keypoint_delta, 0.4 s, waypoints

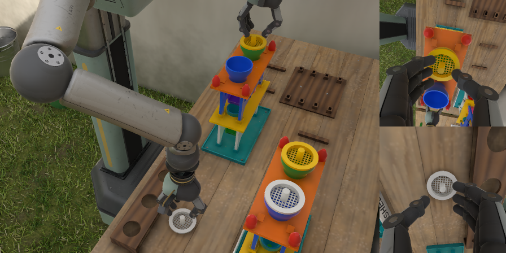R -30 865 528, -3 100 1, -90 -3 44, 39, tips 0 -31 145, 23 25 147, 0 25 147, -23 25 147. L 183 583 930, -8 100 4, 93 9 -37, 32, tips 0 25 145, 23 -21 146, 0 -25 147, -23 -22 146. Base. Camera 943, -1 72 69, 100 1 0

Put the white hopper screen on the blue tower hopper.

R499503501494500503509501495t500507500i500497500m500498500r500497500 L554491545515500494499502500t500505500i500493501m500497500r500493501 B500500500
